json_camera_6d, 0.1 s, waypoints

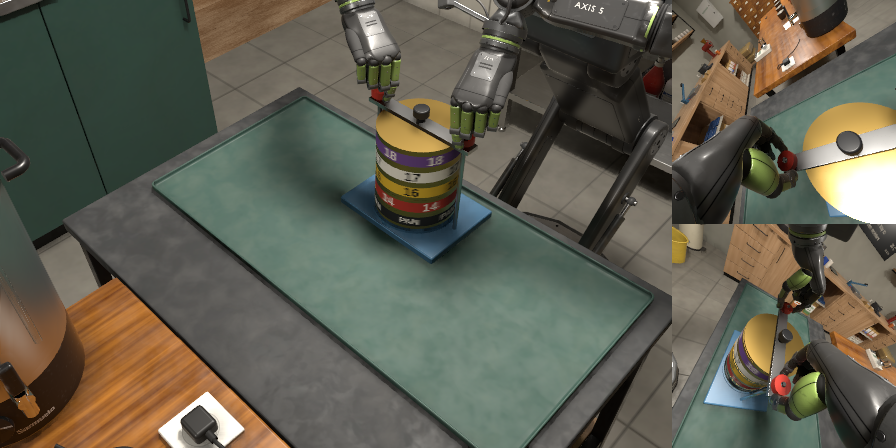R 77 -233 1184, 2 71 71, 45 62 -64, 15, tips 15 26 125, 15 68 126, 7 44 74, -10 40 66, -21 39 60. L 205 -141 1083, 3 71 71, 52 -62 59, 16, tips 15 -25 124, 15 -68 125, 6 -44 74, -10 -40 66, -21 -39 59. Camera 899, -3 -71 -70
{"right": {"position": [0.077, -0.233, 1.184], "rotation": [0.893, -0.332, 0.303, 0.449, 0.623, -0.641], "gripper": 0.015, "thumb": [0.015, 0.026, 0.125], "index": [0.015, 0.068, 0.126], "middle": [0.007, 0.044, 0.074], "ring": [-0.010, 0.040, 0.066], "little": [-0.021, 0.039, 0.060]}, "left": {"position": [0.205, -0.141, 1.083], "rotation": [-0.854, -0.347, 0.388, 0.520, -0.616, 0.592], "gripper": 0.016, "thumb": [0.015, -0.025, 0.124], "index": [0.015, -0.068, 0.125], "middle": [0.006, -0.044, 0.074], "ring": [-0.010, -0.040, 0.066], "little": [-0.021, -0.039, 0.059]}}

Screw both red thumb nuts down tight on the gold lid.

{"right": {"position": [0.077, -0.234, 1.185], "rotation": [0.983, -0.146, 0.111, 0.182, 0.693, -0.697], "gripper": 0.000, "thumb": [0.017, 0.048, 0.117], "index": [0.020, 0.039, 0.115], "middle": [0.007, 0.044, 0.071], "ring": [-0.010, 0.040, 0.063], "little": [-0.021, 0.039, 0.058]}, "left": {"position": [0.205, -0.142, 1.083], "rotation": [-0.675, -0.504, 0.538, 0.737, -0.496, 0.459], "gripper": 0.013, "thumb": [0.015, -0.029, 0.124], "index": [0.015, -0.069, 0.125], "middle": [0.006, -0.044, 0.074], "ring": [-0.010, -0.040, 0.066], "little": [-0.022, -0.040, 0.058]}}
